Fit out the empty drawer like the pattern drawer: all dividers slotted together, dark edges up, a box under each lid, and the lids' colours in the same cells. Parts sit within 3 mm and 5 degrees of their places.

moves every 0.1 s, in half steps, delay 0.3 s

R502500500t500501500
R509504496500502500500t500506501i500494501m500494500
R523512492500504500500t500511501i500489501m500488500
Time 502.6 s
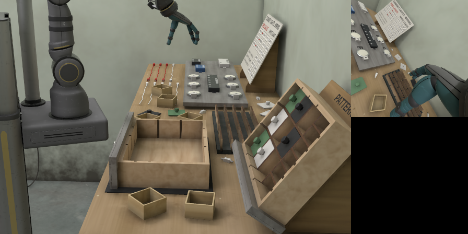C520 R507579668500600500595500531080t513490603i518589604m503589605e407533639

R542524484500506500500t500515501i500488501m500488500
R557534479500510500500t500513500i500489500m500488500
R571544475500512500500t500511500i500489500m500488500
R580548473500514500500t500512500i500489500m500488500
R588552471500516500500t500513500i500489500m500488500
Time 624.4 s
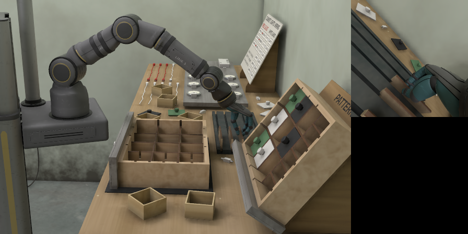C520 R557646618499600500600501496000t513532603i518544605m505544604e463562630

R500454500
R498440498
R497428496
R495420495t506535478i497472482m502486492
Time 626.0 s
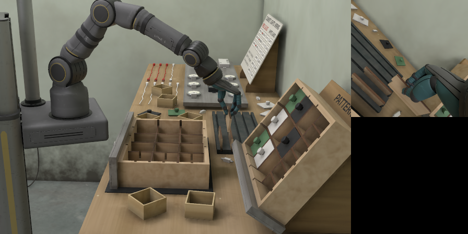C520 R542622598502600499600498497000t513533603i518544605m503545605e447548623

R450498430
R450498430
R450500430500500498500
R452500430
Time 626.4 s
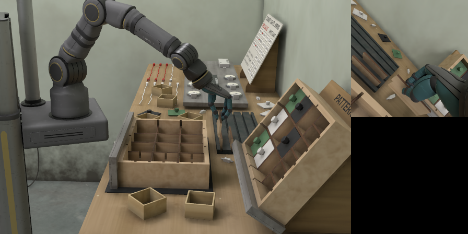C520 R534622586503600499600497497000t513533603i518544605m503545605e442547618

R452498430
R453498432
R450498430498500498500
R451500432
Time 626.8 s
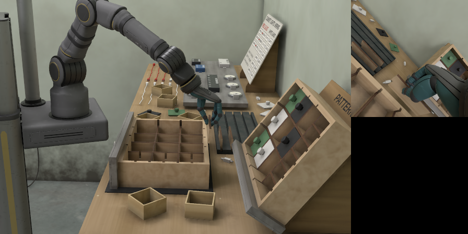C520 R525622573504600499600496497000t513533603i518544605m503545605e438546614

R456506437
R464516448t505534479i497472481m501486491
R477526466
R489530484
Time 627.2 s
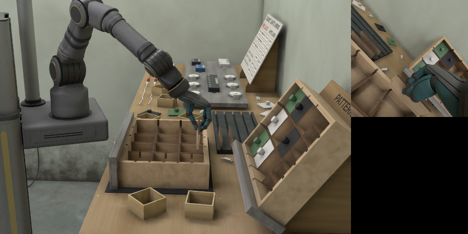C520 R517622561505600498600495497000t513533603i518544605m503545605e434547609

R497522496
hold
R502504500500500498500
R502500502
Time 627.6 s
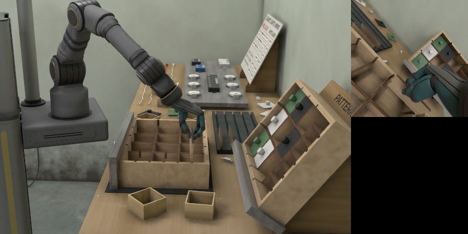C520 R513626556505600498600495497000t513532603i518544605m504545605e433549605

hold
hold
hold
hold
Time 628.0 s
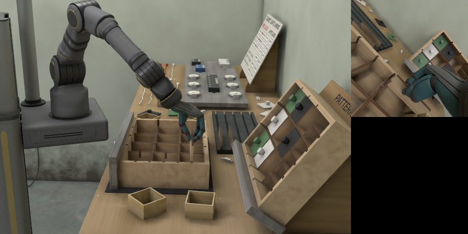C520 R513627556506600498600494497000t513532603i518544605m504545605e433549604

R500500500500500498500
R500502500499500494500
R500502500499502492500
R500502500497502493500
R502502502497502493500
R502502502499502492500
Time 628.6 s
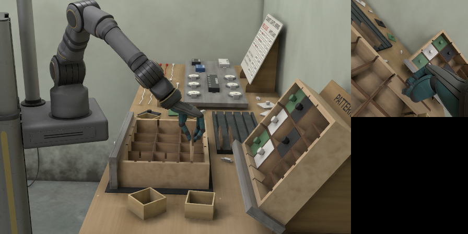C520 R513627556508600497600492497000t513532603i518544605m504545605e432549604

R502502502499502494500
hold
hold
hold
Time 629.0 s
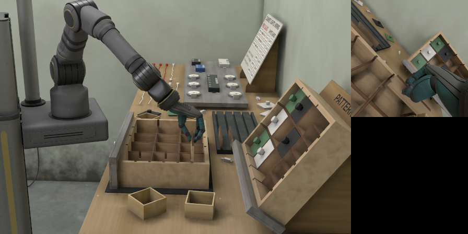C520 R513627556512599496599488496000t513532603i518544605m504545605e431549604

hold
hold
hold
Rt506535479
hold
R500500502
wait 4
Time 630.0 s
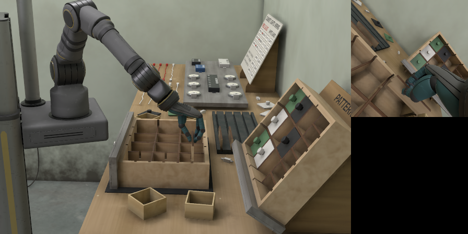C520 R513628556513599496599487495000t513532603i518544605m504545605e430549603

hold
R500502500
hold
R500504500
R500506502
R500508502
R500508502
R500506500
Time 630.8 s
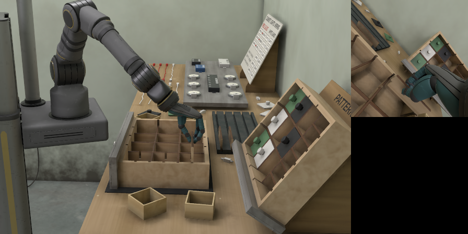C520 R513628556513599496599487495000t513532603i518544605m504545605e430549603

hold
hold
hold
hold
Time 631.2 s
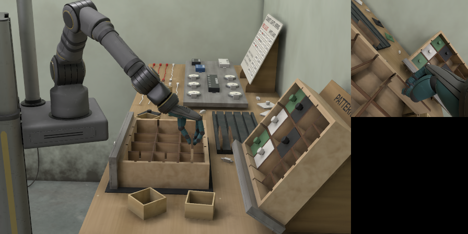C520 R513629556513599496599487495000t513532603i518544605m504545605e430549603

Rt507535478
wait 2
R502500502500502502500
R502502502
R502506502
R502510502498500502500
R502514502
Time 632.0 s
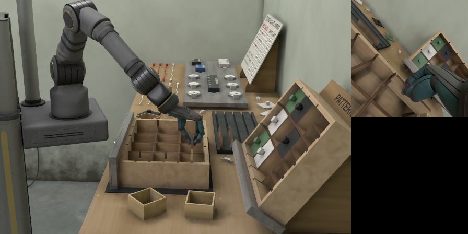C520 R513630556512599496599487495000t514532603i518544605m505544605e430549603

R502514502
R500514500
R500514500
R500514500
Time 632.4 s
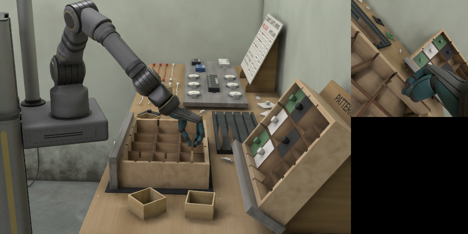C520 R513631556511599495599488495000t514532603i518544605m505544605e431550603

R500514502
R500514502
R502514500
R502514500
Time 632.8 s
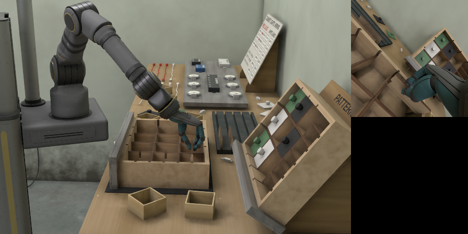C520 R513634556511599495599488495000t514532603i518544605m505544605e431551602

R502514500
R500512502
R500510502
hold
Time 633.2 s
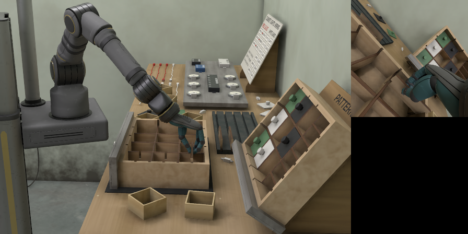C520 R513636556511599495599489495000t514532603i518544605m505544605e431552600

hold
hold
hold
hold
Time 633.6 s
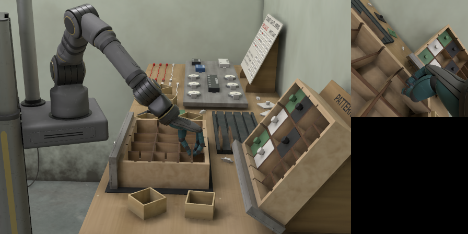C520 R513638556511599495599488495000t514532603i518544605m505544605e431553599

hold
R502502500
hold
R500504500
R500504500
R500506500
hold
R500502502
